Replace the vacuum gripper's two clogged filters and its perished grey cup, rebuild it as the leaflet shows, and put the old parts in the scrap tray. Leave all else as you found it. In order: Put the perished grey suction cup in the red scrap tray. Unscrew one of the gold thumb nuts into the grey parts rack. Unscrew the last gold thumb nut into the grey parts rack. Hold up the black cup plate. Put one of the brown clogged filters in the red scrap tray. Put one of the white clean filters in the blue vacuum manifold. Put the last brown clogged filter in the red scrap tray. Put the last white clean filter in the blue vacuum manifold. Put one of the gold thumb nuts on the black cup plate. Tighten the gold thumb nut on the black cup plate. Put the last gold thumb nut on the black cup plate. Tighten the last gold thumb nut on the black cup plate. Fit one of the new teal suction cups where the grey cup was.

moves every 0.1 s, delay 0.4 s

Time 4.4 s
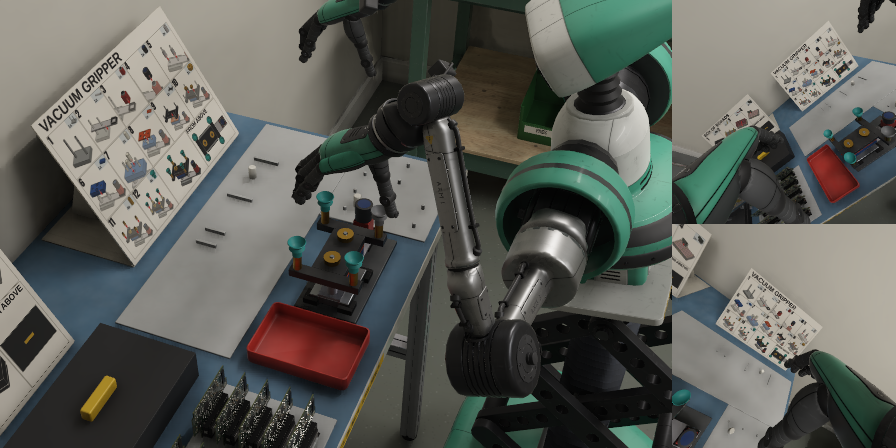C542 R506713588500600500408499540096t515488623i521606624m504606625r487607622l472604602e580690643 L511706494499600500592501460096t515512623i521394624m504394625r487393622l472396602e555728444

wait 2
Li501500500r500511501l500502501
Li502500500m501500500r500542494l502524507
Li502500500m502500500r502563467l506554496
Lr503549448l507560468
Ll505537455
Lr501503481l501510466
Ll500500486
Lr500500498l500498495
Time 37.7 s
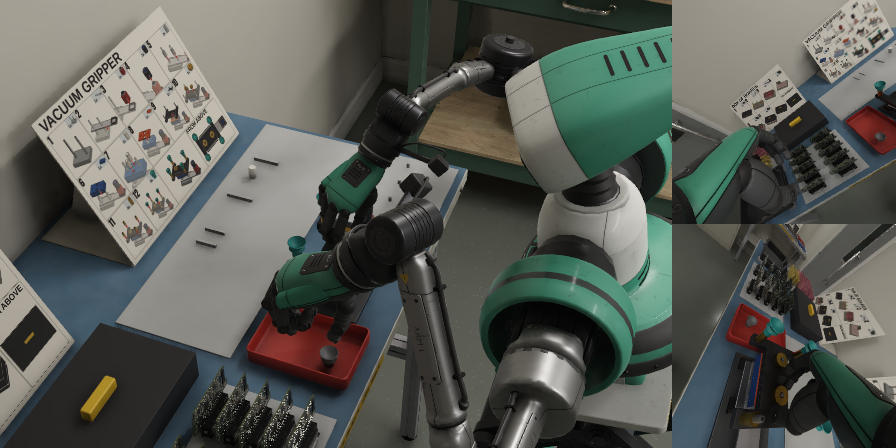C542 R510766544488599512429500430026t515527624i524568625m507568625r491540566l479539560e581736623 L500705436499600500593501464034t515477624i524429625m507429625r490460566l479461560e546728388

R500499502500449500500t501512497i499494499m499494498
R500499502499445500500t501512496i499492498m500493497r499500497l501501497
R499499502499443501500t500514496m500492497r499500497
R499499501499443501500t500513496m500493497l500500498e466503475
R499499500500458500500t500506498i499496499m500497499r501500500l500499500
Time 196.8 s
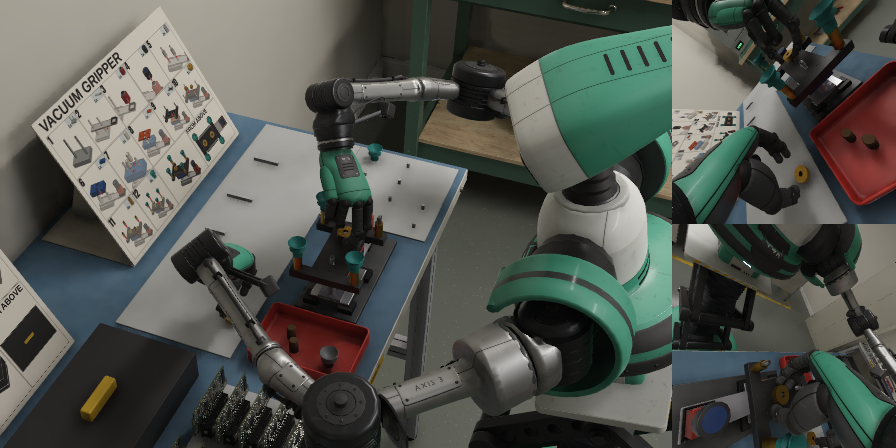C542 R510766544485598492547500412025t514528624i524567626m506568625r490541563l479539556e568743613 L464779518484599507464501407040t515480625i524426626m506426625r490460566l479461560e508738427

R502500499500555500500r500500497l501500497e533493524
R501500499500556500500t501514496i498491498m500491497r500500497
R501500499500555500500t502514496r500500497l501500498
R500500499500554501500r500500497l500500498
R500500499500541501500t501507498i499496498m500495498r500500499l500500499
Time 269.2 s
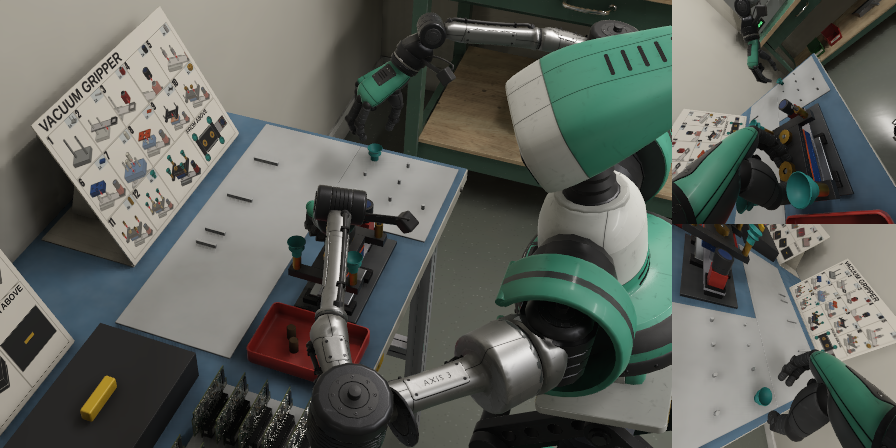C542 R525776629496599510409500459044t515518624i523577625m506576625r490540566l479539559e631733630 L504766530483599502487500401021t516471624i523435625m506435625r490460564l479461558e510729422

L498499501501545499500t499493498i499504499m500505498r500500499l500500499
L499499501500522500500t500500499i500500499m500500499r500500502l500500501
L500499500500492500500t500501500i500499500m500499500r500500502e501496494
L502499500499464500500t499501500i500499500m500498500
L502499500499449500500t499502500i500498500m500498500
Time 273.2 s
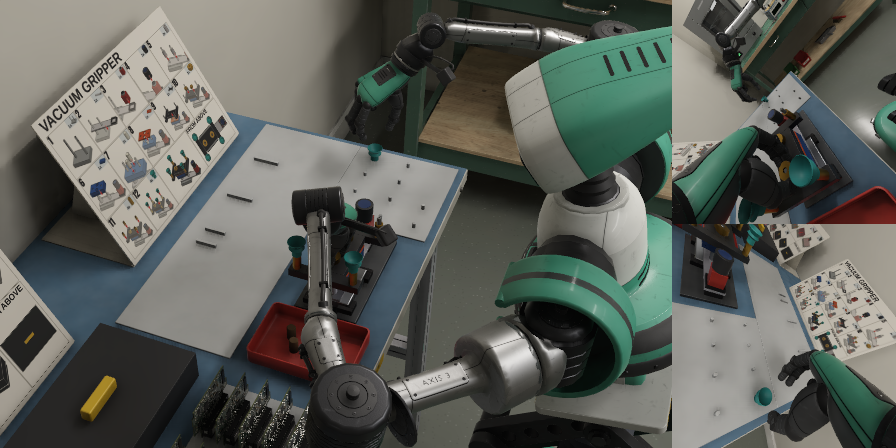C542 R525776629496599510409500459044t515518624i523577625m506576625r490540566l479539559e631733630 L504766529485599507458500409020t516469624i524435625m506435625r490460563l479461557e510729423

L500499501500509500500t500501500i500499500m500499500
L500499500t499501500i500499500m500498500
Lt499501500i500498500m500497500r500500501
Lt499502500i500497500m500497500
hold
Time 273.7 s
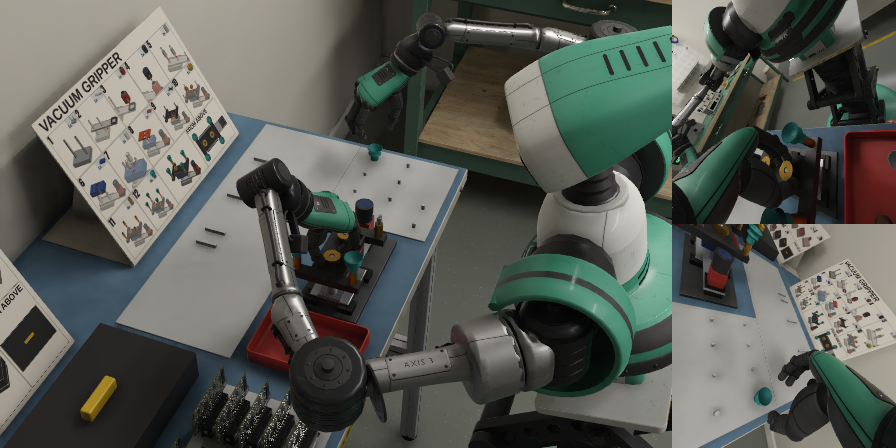C542 R524776629496599510409501459044t515518624i523577625m506576625r490540566l479539559e631733630 L503766530495598517406501467021t517471624i524434625m506435625r491460561l479461555e504736439

L500500500499493500500i500499500
L501500500499471500500t499502500r500500501l500500501
L502500500499452500500t499502500r500500502l500500502e511493461
L503499499500445500500t499502500i500499500
L503499500500445500500r500500502l500500502
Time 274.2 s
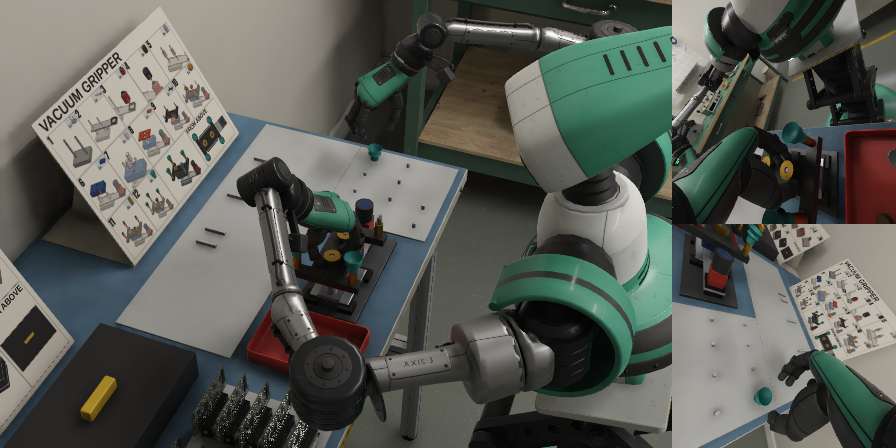C542 R524776629496599510409500459044t515518624i523577625m506576625r490540566l479539559e631733630 L503766530495598517406501466028t517473624i524431625m506431625r491460562l479461556e504736440

L503499501500448500500t499501500
L502499502500450500500t499500500m500501500r499500502l501500502
L501499502501463500500t499496500i500504500m500505500
hold
Lt500496500i500504500m500505500
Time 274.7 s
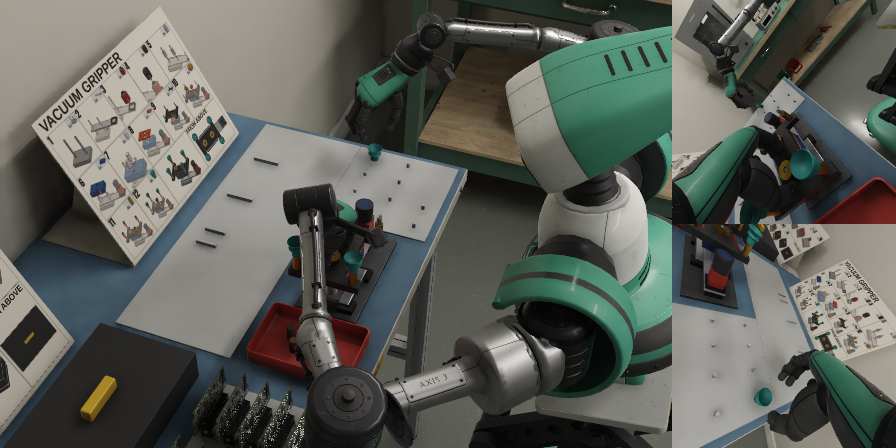C542 R525776629496599510409500459044t515518624i523577625m506576625r490540566l479539559e631733630 L504766530484599505467499406030t516475624i524430625m506431625r491460565l478461558e509732424

L500500499500502501500t501500500i500499500m500501500e501496499
L500500499500514501500t501495499i500501500m500502499r500499498l500500499
L500500499500533500500t501493498i500503499m500503498r500500497l500500497
L499500498500546500500t500493498m500504498
L499499499501552500500t500492498i499504499m500505498r500500497l501500497
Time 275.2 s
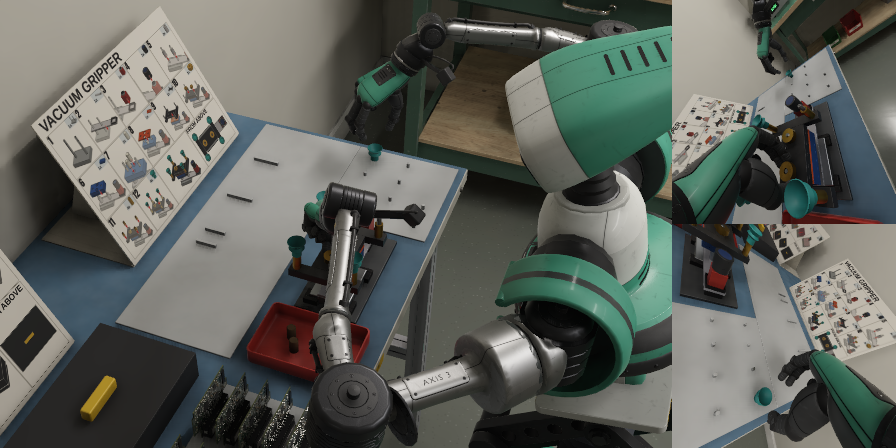C542 R524776629496599510409501459044t515518624i523577625m506576625r490540566l479539559e631733630 L504766530484599499507501400023t515472624i524434625m506435626r490460567l479461560e510729423

L498499499501555500500t500491498i499505499m500506498r500500497
L498499499501557500500t500489497i499506498r500500497l501499498e487508538
L498499500501552500500t500492498i499505499m500505498l500500499
L499499500500531500500t500498500i500501500m500502500r500500501l500500501
L500499500500504500500t500501500i500499500m500499500
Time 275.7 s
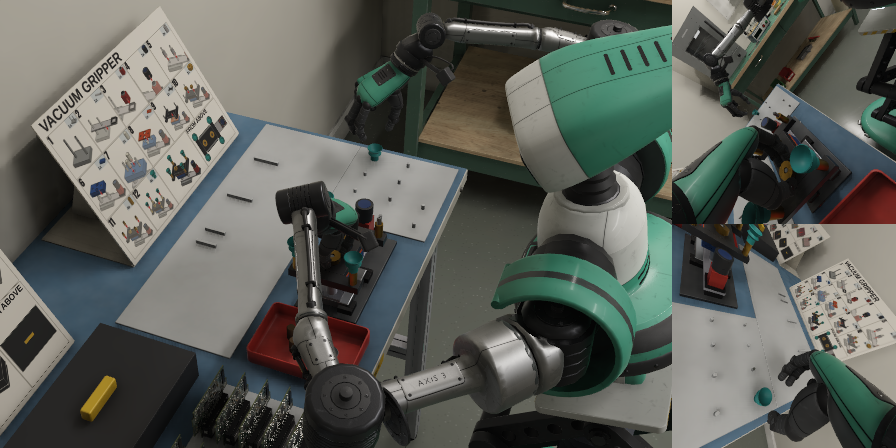C542 R524776629496599510409501459044t515518624i523577625m506576625r490540566l479539559e631733630 L504766530486599510440500420021t516470624i524433625m506435625r490460563l479460556e508732425

L501499500499474501500t499502500i500499500m500498500
L502500500499453500500t499502500i500498500m500498500e510492462
L503500499499446500500t500502500i500498500m500498500
L503500500500445500500i500499500
L502499501500447500500
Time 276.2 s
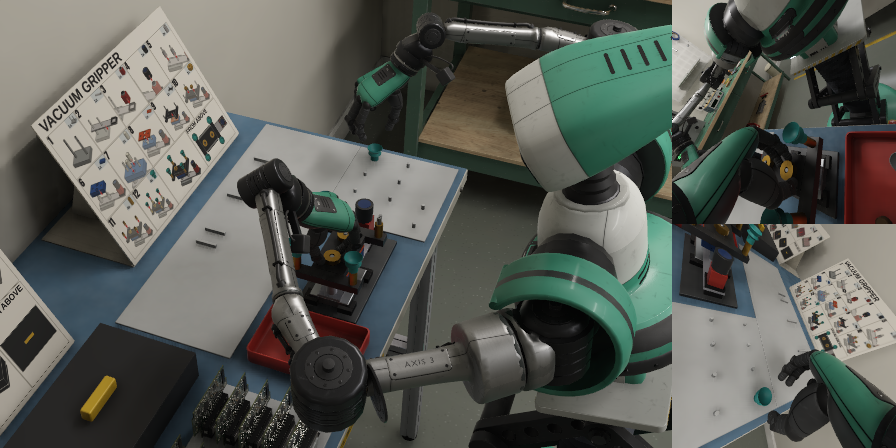C542 R524776629496599510409501459044t515518624i523577625m506576625r490540566l479539559e631733630 L503766530494598516409501459023t517471624i524432625m506434625r490460562l479460556e504735439

L502499501500449500500m500499500
L501499502501461501500t499496500i500505500m500505500r500500504l500501503
L500499501501482501500m500505500
Lt499500500i500505500
L500500500500501500500t500497499i499500500m500501499r500499500
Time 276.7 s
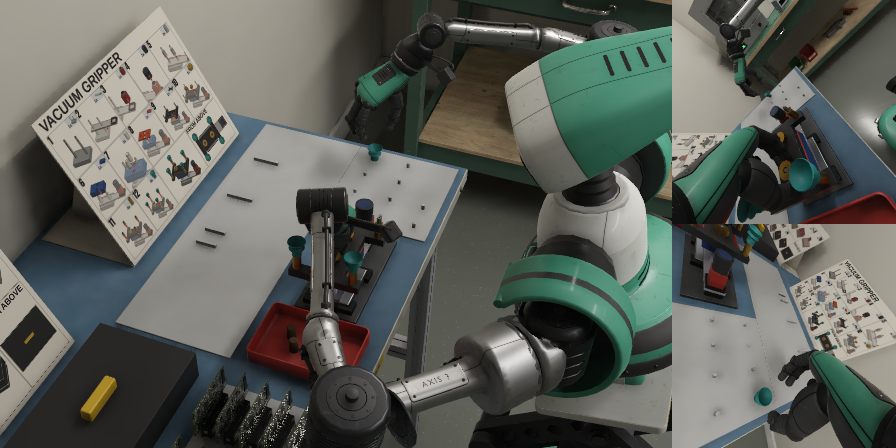C542 R525776629496599510409500459044t515518624i523577625m506576625r490540566l479539559e631733630 L504766530484599502483500402027t516473624i524431625m506432625r490460562l479460556e510730423

L500500499500512500500t501490497i499503498m500504497r500499498l501499498e501500499
L500500498500531500500t501486496i499505498m500506497r500500497
L499499498501544500500t500489497i500504499m500505498r500500497l501500497
L498499499501550500500t500489497i499506499m500507498r500500497l500500498
L498499500501553500500t500487496i499507498m500508497r500500497l500500498e489510526
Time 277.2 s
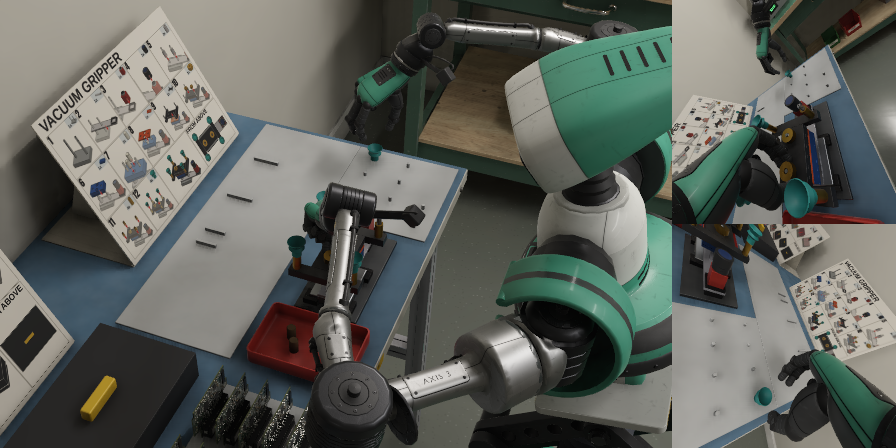C542 R525776629496599510409500459044t515518624i523577625m506576625r490540566l479539559e631733630 L504766530484599499505500400022t515472624i523435625m506435625r490460566l478461559e510728422

L498499500501556500500r500500497l500500498
L498499500501555500500t500489497i499506498l500500498
L499498500501536500500t500496499i500502500m500503499r500500501l501500500
L500498501500510500500t500501500i500499500m500499500l500500502e498497510
L501499500499480501500t499501500i500499500m500498500
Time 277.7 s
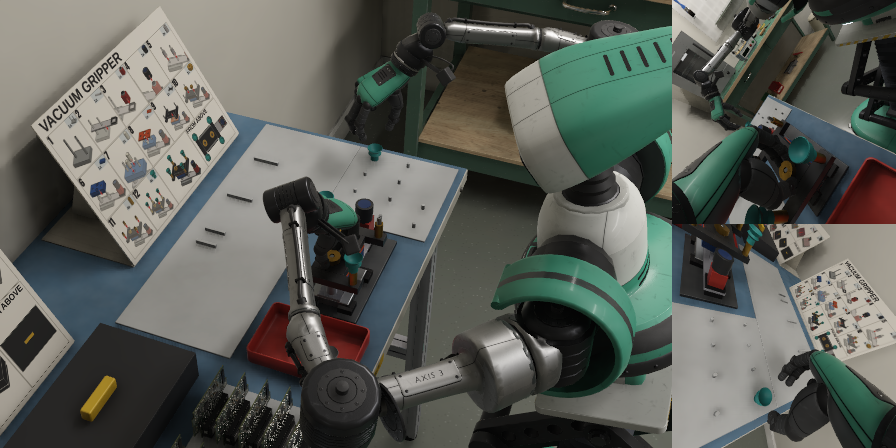C542 R524776629496599510409501459044t515518624i523577625m506576625r490540566l479539559e631733630 L504766530489599513428501431020t517470623i523435625m506435625r490460561l479460555e507733428

L502500500499456501500t499501500i500498500m500498500l500500501
L502500499499446500500t499502500i500498500m500497500e513491460
L502500500499445500500i500498500
L502500501500447500500m500498500r500500501
L502500501500450500500t499502500r500500502l500500502
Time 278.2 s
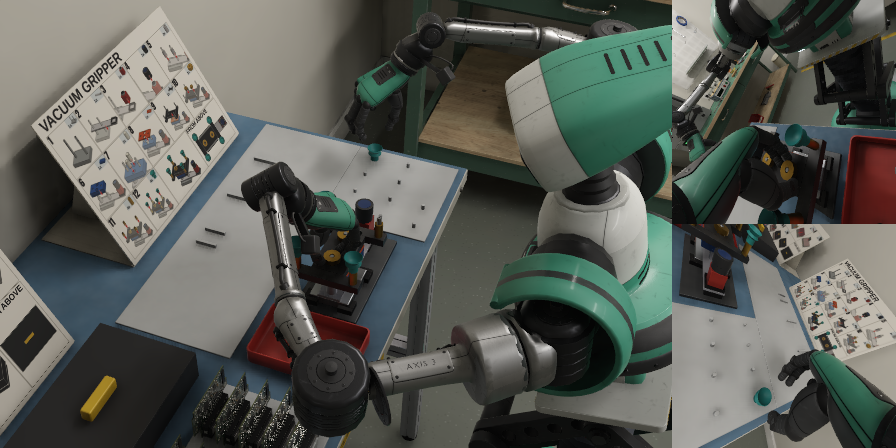C542 R524776629496599510409500459044t515518624i523577625m506576625r490540566l479539559e631733630 L503766530491598515415500447024t517472624i524433625m506433625r490460562l478460556e505734436

L502499501500458500500t499498501i500504500m500504500r500500504l500501504
L501499501501477501500t499497501m500505500e500492501
Lt499496500i500505500m500505500
Lt500497499i500501500m500501499
L500499499500507500500t501493498i499503499m500503499r500499498l501499498
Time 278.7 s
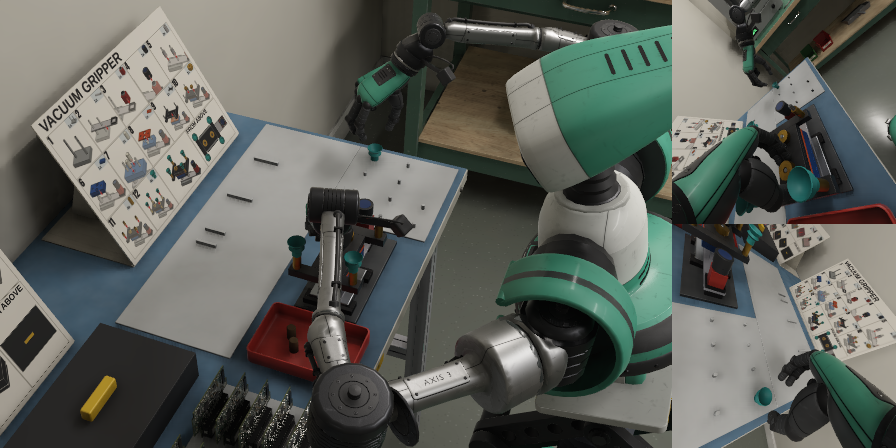C542 R525776629496599510409500459044t515518624i523577625m506576625r490540566l479539559e631733630 L504766530484599501495500400029t516474624i524431625m506431625r490460563l478461557e510728422

L500500499500526500500t501488497i499505499m500505498r500500497
L499500499500542500500i499506498l501500497
L498499499501551500500t500489497i499507498m500506498r500500497l501500497e493519515
L498499499501555500500t500487496m500506497r500500497
L498499499501558500500t500486496i499508498m499507497r500500497l500500498
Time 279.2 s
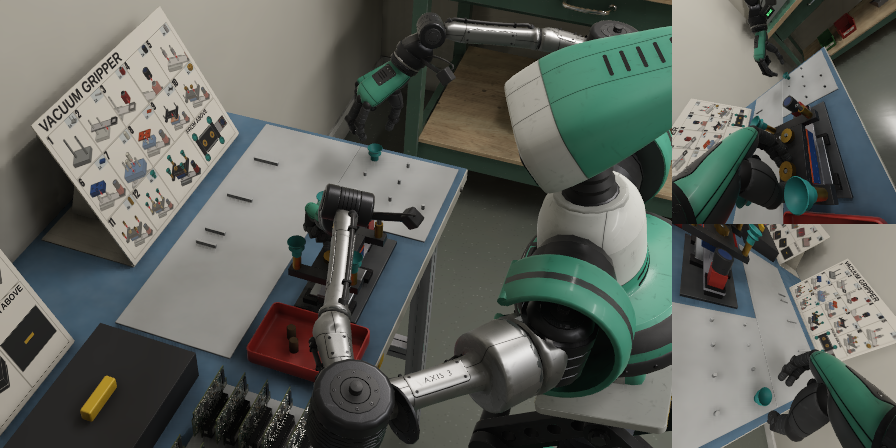C542 R525776629496599510409500459044t515518624i523577625m506576625r490540566l479539559e631733630 L504766530483599500499500400022t516471624i524434625m506434625r490460565l479461559e510727422

L498499500501557500500t500488496i499507498m499506497l500500498
L498498500501539500500t500495499i500503499m500503499r500499500l500500499
Lt500501500i500499500m501499500r500500502l500500501
L500499500t499502500m501498500
Lt499502500i499499500m500498500r500500501
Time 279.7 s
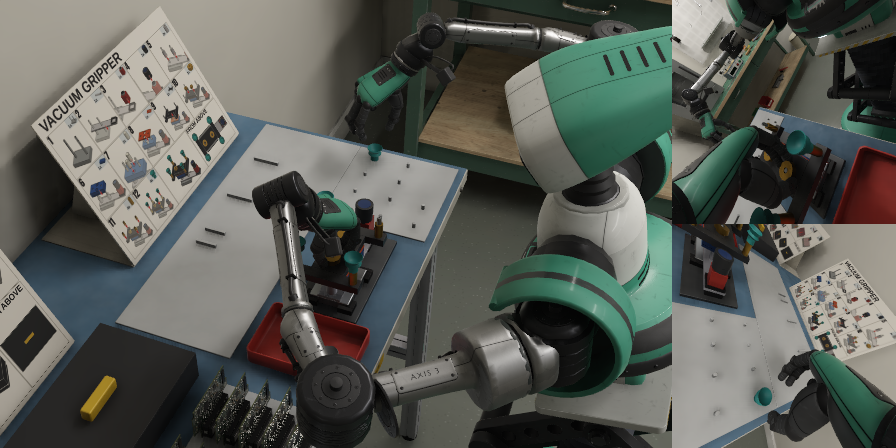C542 R524776629496599511409501459044t515518624i523577625m506576625r490540566l479539559e631733630 L504766530491598515416501446020t516470624i524434625m506435625r491460560l479461555e506735432

Lt499502500i500498500m500498500
Lt500502500i500497500m500497500
Lt500502500m500498500
Lt499503500i500499500r500500502l500500502
L501499500500491500500
L502500500499469500500e507494472
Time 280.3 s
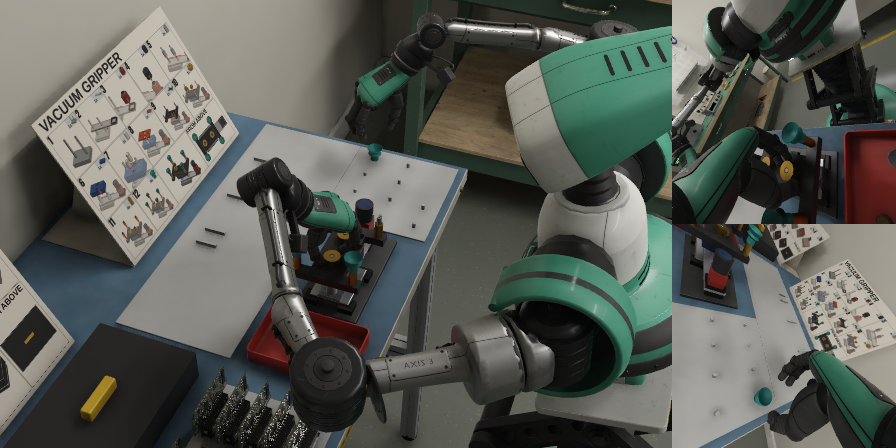C542 R525776629496599510409500459044t515518624i523577625m506576625r490540566l479539559e631733630 L503766530495598517406501467026t516473624i524431625m506432625r491460562l479461555e504736440

L502500499499451500500r499500502l500500502
L502499499500445500500
L503500500500446500500r500500502
L503500501500448500500l500500501
L502499502500450500500i500502500m500501500r500500501e504484492
L501499502501465500500t500496500i500505500m500504500
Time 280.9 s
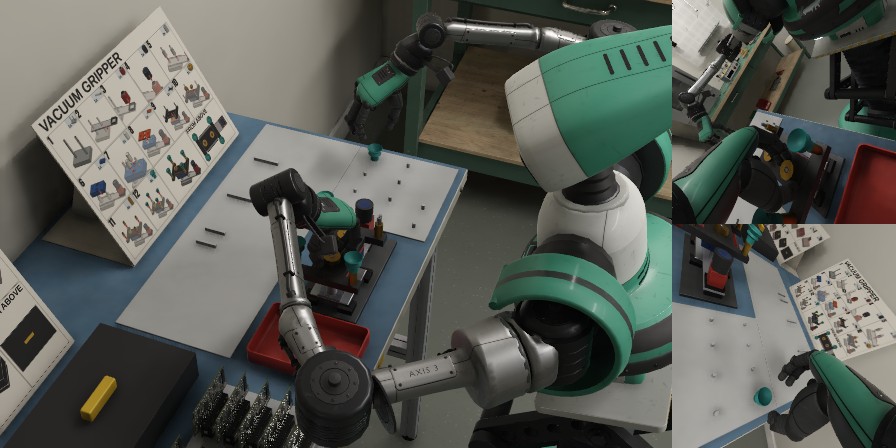C542 R524776629496599510409500459044t515518624i523577625m506576625r490540566l479539559e631733630 L503766530488599512427500432031t516476624i524430625m506431625r490460564l479461558e506734431

Li500505500m500504500
Li500505500m500505500
L500500499500502501500t500497500
L500500499500516501500t500497499i499502499m500502499r500500499
L499500498500535500500t500491498i499504498m500504498r500500497l501500498
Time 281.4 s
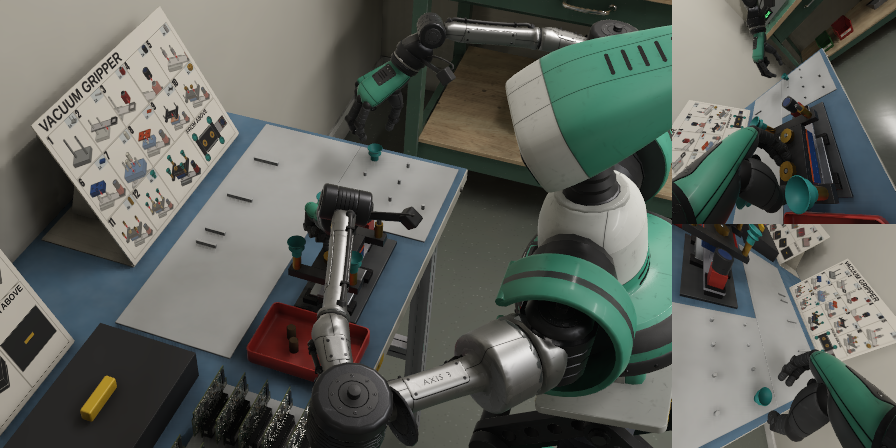C542 R525776629496599510409500459044t515518624i523577625m506576625r490540566l479539559e631733630 L504766530484599499506500400028t515475624i524432626m506432625r490460566l478461559e510728422

L499499498500547500500t501486496i499507498m500506497
L498499499501552500500t500486496i499508498m500507497r500500497l501499497
L498499499501555500500t500486496i499509498m499509497r500500497e488510529
L498499500501557500500r500500497l501500498
L498498501501551500500t500491497i499506498m500506498r500500499l500500499
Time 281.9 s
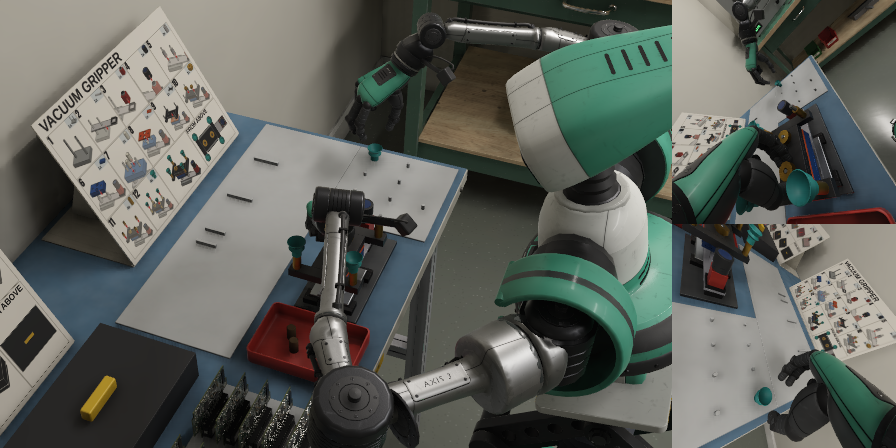C542 R525776629496599510409500459044t515518624i523577625m506576625r490540566l479539559e631733630 L504766530483599503483500402021t516471624i524435625m506435625r490460565l478461559e510730422

L498498501500529499500t500498500i500501500m501501500r500500501l500500501
L500499500499502500500t499500500i500499500m501499500e500497502
L501499500499472500500t499501500i500499500m500498500e506494477
L502500500499452500500t499502500i500498500m500498500
L502500500499445500500t500502500i500498500m500497500
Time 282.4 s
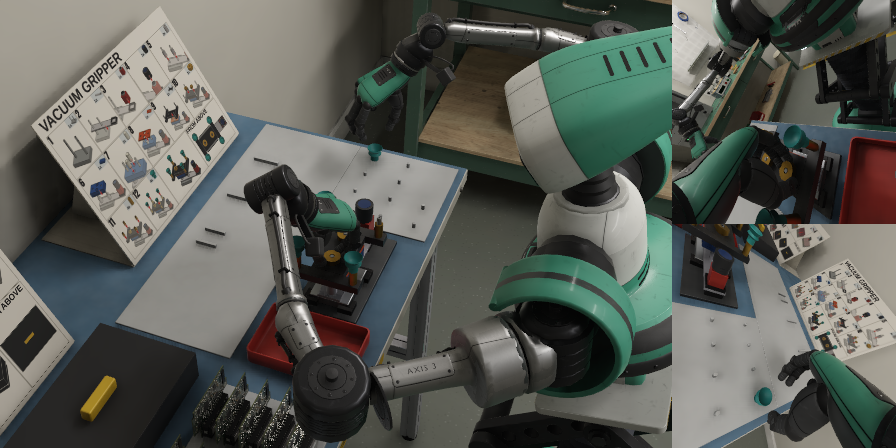C542 R524776629496599510409501459044t515518624i523577625m506576625r490540566l479539559e631733630 L504766530493598517409501460020t517470624i524436625m506435625r490460561l479460555e504736437

L502500500499445500500i499498500e512486469
L502499501500447500500t500501500r500500501
L502499502500449500500t498501501i500501500m500501500r500500504l500501503
L502499502501463501500t498496501i500505500m500506500
L501499501501484501500t499496500
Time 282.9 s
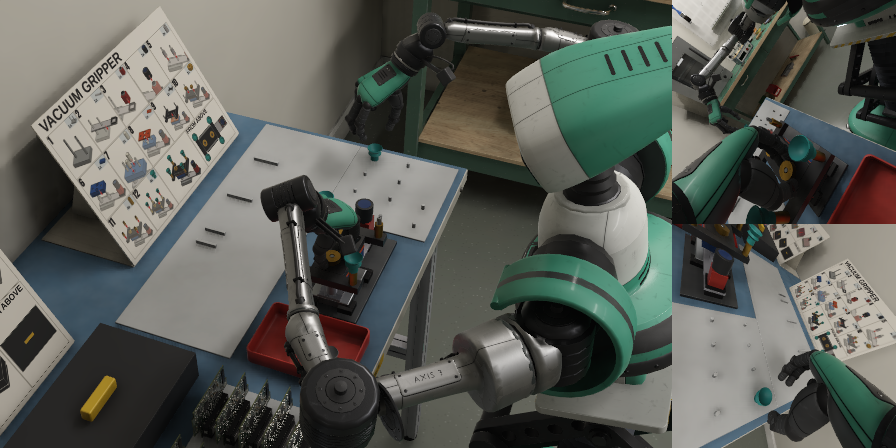C542 R525776629496599510409500459044t515518624i523577625m506576625r490540566l479539559e631733630 L504766530486599510440500420026t517473624i524432626m507432626r490460562l479460557e508733427

Lt500496499i500503499m499502499
L500500499500502500500t501490497i499505498m499503498r500500498l500500499
L500500499500514500500t502485495i499507497m499506497r500500497l501500497
L499500499500533500500t501489497i499506498m500505498r500500497
L499499498500545500500t500489497i499507498r500500497l501499497
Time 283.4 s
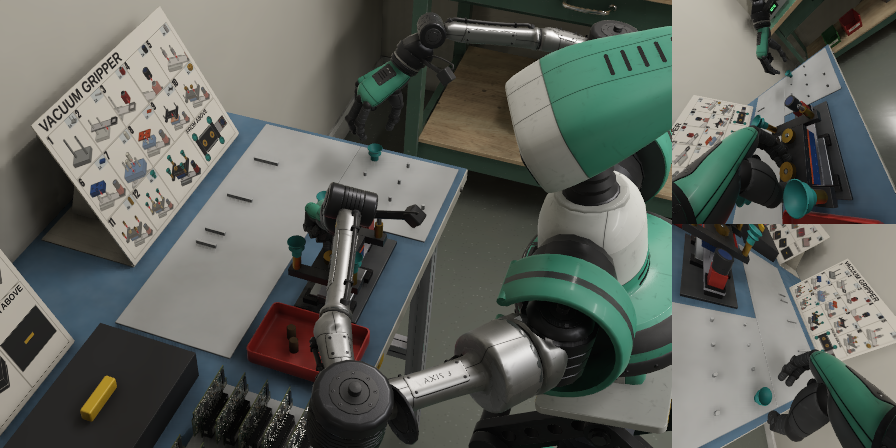C542 R525776629496599510409500459044t515518624i523577625m506576625r490540566l479539559e631733630 L504766530483599499508501400023t515472625i524434626m507434626r490460566l479461559e510727422

L499499499501550500500t500488497i499508498m500506498r500500497e493510515
L498499499501553500500t500486496i498509498m500507498r500500497l500500498
L498499499501556500500t500485496i498510498r500500497l500500498
L498499500501554499500t500489497i499508498m500505498e487505543
L499499501500534499500t500496499i500503499m500502499r500500501l500500501
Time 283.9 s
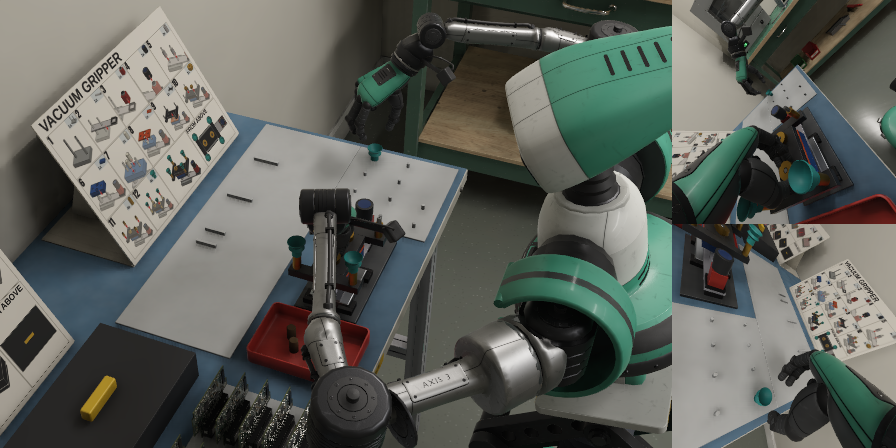C542 R525776629496599510409500459044t515518624i523577625m506576625r490540566l479539559e631733630 L504766530484599505467500406020t516470624i524434625m506435625r490460563l479461556e509731423

L500499501499507500500t500501500i500499500m500499500
L501499500499477501500t499502500i500499500
L502499499499455501500t499502500i500498500m500498500
L503500499499446500500t500502500i500498500m500497500e513490461
L503500500500445500500t500502500i500497500m500497500
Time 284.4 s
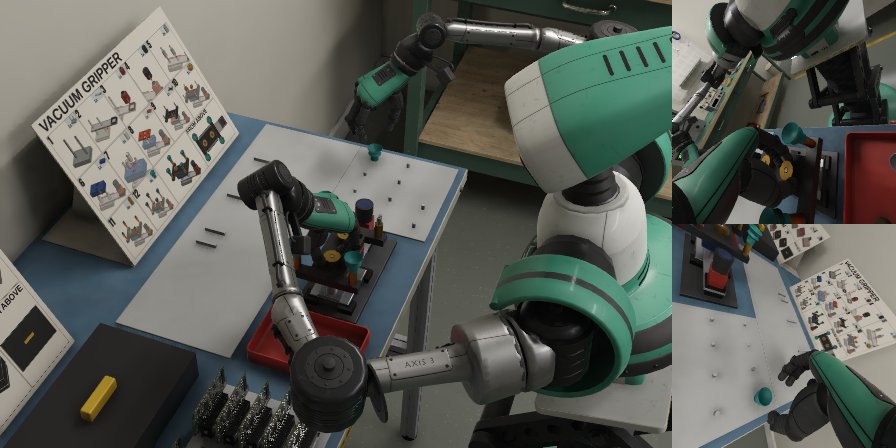C542 R524776629496599510409501459044t515518624i523577625m506576625r490540566l479539559e631733630 L503766530495598517406501466020t517470624i524434625m506435625r491460559l479460554e504734439

L502499501500447500500t500502500i500499500
L502499502500450500500t500502500r500500501l501500501
L501500502501460500500t499496500i499506500m501505500r500500505l500501504
L501500501501479500500
Li499505500m500505500l500500503
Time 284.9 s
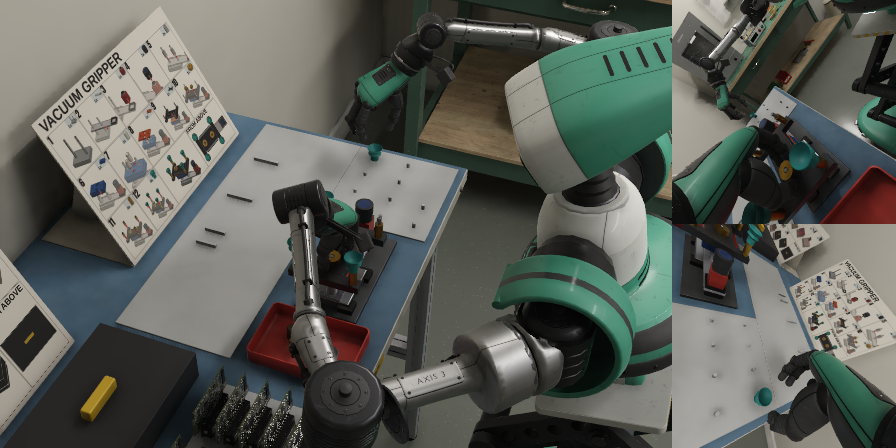C542 R525776629496599510409500459044t515518624i523577625m506576625r490540566l479539559e631733630 L504766530485599507454500411027t516473624i524431626m506431625r491460561l479460555e509731425

L500499499500501501500t500497499i500501499m500500499
L500499499500509501500t501490497i499504498m499503498r499499498l500499498e501499499
L500500499500527500500t502484495i499507498m500506497r500500497l501500497
L499499499500542500500i499507498m500507497r500500497l501500497
L498499499501551500500t500487496i499508498r500500497l501499498e493520515
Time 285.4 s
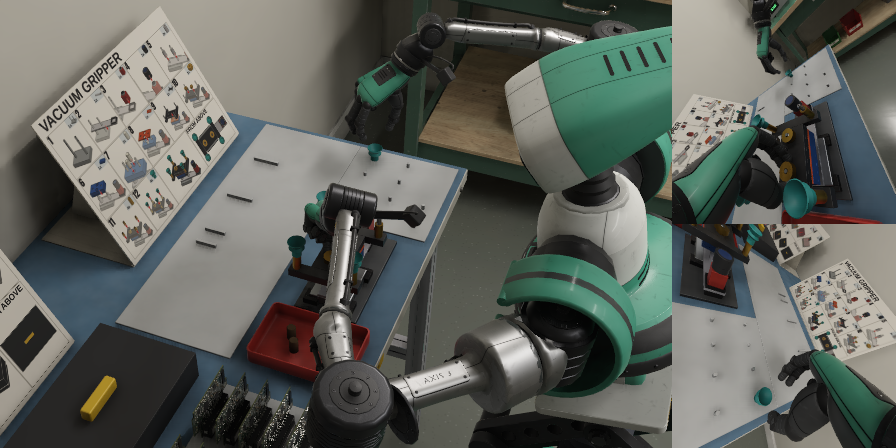C542 R525776629496599510409500459044t515518624i523577625m506576625r490540566l479539559e631733630 L504766530484599499508501400023t515472625i524435626m507435626r491460566l479461559e510727422

L498499499501556500500t500486496i499509498m500508498r500500497l500500498
L498499500501559499500r500500497l500500498
L498499500501557499500t500488497i499507498m499506498l500500498
L499499500501536500500t500495499i499502499m500502499r500499500l500499500
L499499501500513500500t500500499i500499500m500499500r500500502l500500501
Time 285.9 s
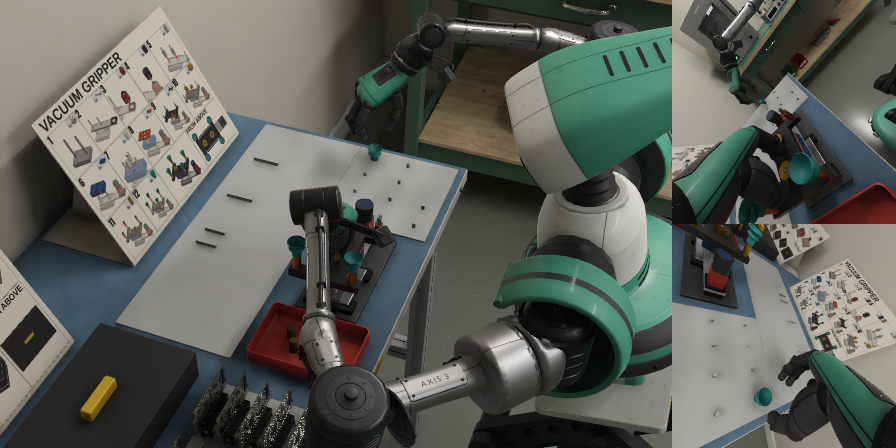C542 R524776629496599510409500459044t515518624i523577625m506576625r490540566l479539559e631733630 L504766530485598508454500411020t516470624i524435625m506435625r490460562l479460556e509732424

Lt499501500i500499500m500498500
Lt499502500i500498500m500498500
L500499500t499502500i500498500m500497499l501500501
Li500498500
L501500500499497500500t500502500i500498500m500499500
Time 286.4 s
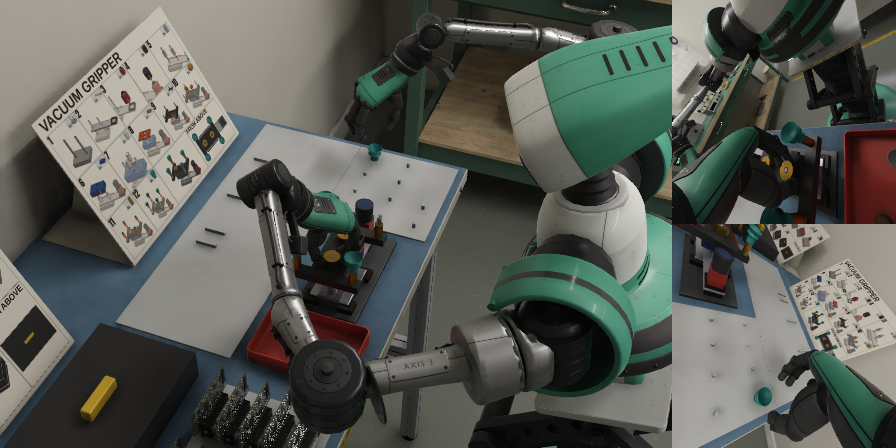C542 R524776629496599510409501459044t515518624i523577625m506576625r490540566l479539559e631733630 L503766530495598518406501467022t517471624i524434626m506434625r491460560l479460555e504737440

L502500499499478500500t499502500r500500502l500500502e505495479
L502500499499456501500m500500501
L502500499500446501500t499502500m500499500r500500502
L503500500500445500500r500500502l500500502
L503499501500447500500e510485476
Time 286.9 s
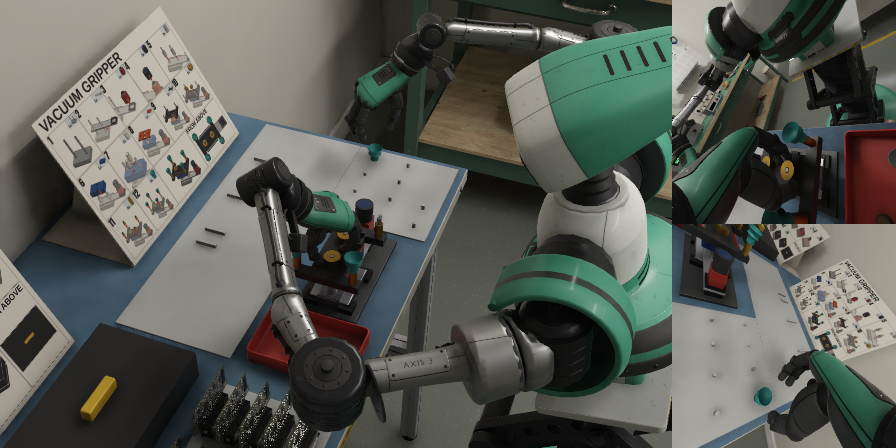C542 R524776629496599510409500459044t515518624i523577625m506576625r490540566l479539559e631733630 L503766530495598517406501465028t516474624i524431626m506431625r491460562l479460556e504737440

L502500502500449500500r499500502
L501499502501458500500t500496500i500505500m500504500l500501501
L501499501501478500500i500505500
Li500505500m500504500
L500500499500501501500t500497500m500504500
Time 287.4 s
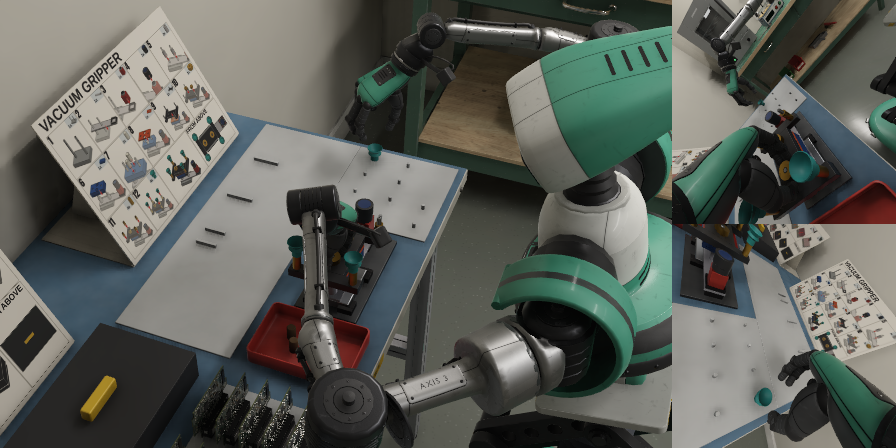C542 R525776629496599510409500459044t515518624i523577625m506576625r490540566l479539559e631733630 L504766530484599504470499405031t515476624i524430626m506430625r491460565l479460559e509731423

L500500499500509501500t500501500m500501500
L500500498500527500500t500494499i499505499m500503499r500499499l500500499
L499500498500542500500t501488496i499508497m500506497r500500497l501500497
L498500498501550500500t501485496i499509497m500508497
L498500499501554500500r500500497l501499497e490510524
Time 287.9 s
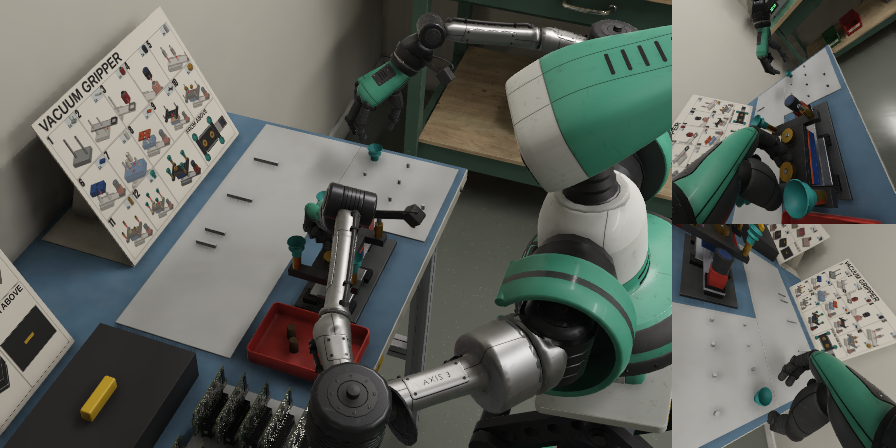C542 R524776629496599510409501459044t515518624i523577625m506576625r490540566l479539559e631733630 L504766530483599499507500400023t515472624i524435626m506434625r490460566l478461560e510729423

L497499499501557499500t500487496i498510497m499509497r500500497l501499497
L497499500501557499500t499489497i498508498m499507498l500500498
L498499501501539499500t500495499i499503499m500503499r500500501l500501500
L499499501500514500500t500501500i501500500m501499500l500500502
L501499500499483501500t499501500i500499500m501498500l500500502e503494486
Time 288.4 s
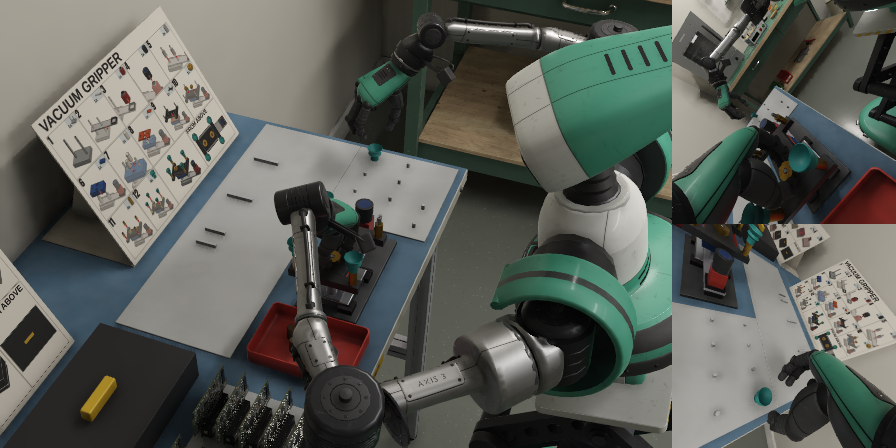C542 R525776629496599510409500459044t515518624i523577625m506576625r490540566l479539559e631733630 L504766530486598511438500422019t516470623i524436625m507435625r490460563l479461557e508734427

L502500500499458501500t499502500i500499500m500498500
L502500500499446500500t499502500i500498500m500498500
L502500500500445499500t500502500e513488466
L502500501500447500500i500499500
L502500502500449500500
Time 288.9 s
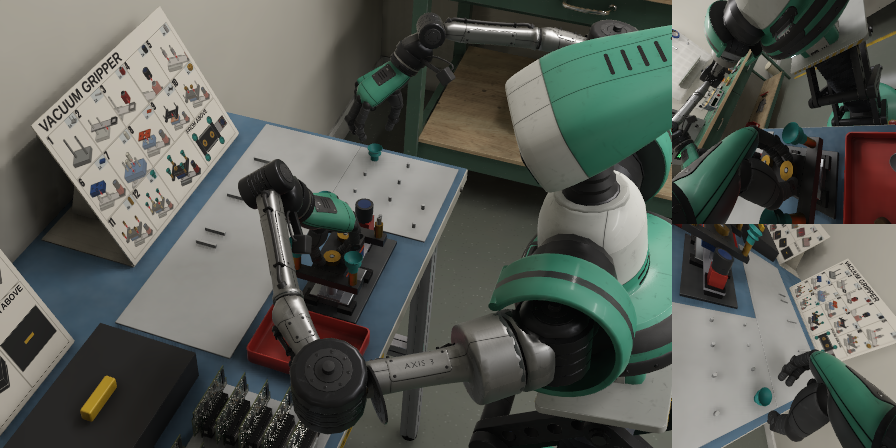C542 R524776629496599510409501459044t515518624i523577625m506576625r490540566l479539559e631733630 L503766530493598516410500456022t517471624i525434626m507433625r490460563l478461557e505735437

L502500502501456500500t498498501i499504500m500505500r500500503l501500503
L501499501501476501500
L500499500t499497501
Lt501496499i499502499m499502499
L500500499500507500500t502489496i499505498m499504497r500500498l500500498
